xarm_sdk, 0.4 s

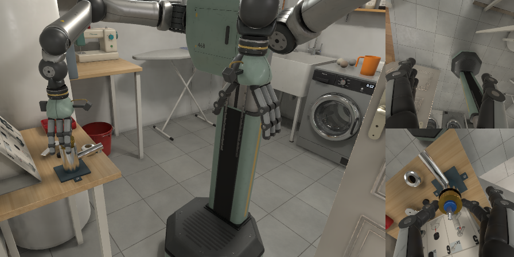R 620 -207 133, 0 0 -100, 60 80 0, 40, tips 0 -29 145, 23 77 145, 0 29 146, -23 78 145. L 422 333 331, 0 0 -100, 0 -100 0, 126, tips 0 76 145, 23 -74 147, 0 -74 147, -23 -74 147. Base. Camera 913 622 573, -67 -60 -44, -68 73 5
right.set_servo_cartesian([619.9, -207.1, 132.8, 179.8, -0.1, 143.3])
right.set_gripper_position(270)
right.move_thumb(0.0, -29.0, 144.7)
right.move_index(23.0, 77.1, 145.3)
right.move_middle(0.0, 28.8, 146.4)
right.move_ring(-23.0, 78.0, 145.2)
left.set_servo_cartesian([421.7, 332.8, 331.0, -180.0, 0.1, 0.0])
left.set_gripper_position(850)
left.move_thumb(0.0, 75.7, 144.9)
left.move_index(23.0, -74.1, 146.5)
left.move_middle(0.0, -74.1, 146.5)
left.move_ring(-23.0, -74.1, 146.5)
base.move(0.0, 0.0, 0.0)

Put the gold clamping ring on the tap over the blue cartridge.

right.set_servo_cartesian([620.1, -207.2, 132.6, 179.9, -0.1, 94.6])
right.set_gripper_position(168)
right.move_thumb(0.0, -11.4, 139.6)
right.move_index(23.0, 77.2, 145.2)
right.move_middle(0.0, 2.6, 137.5)
right.move_ring(-23.0, 77.7, 145.3)
left.set_servo_cartesian([422.1, 332.8, 331.5, -180.0, 0.1, 0.0])
base.move(-0.1, 0.0, 0.0)
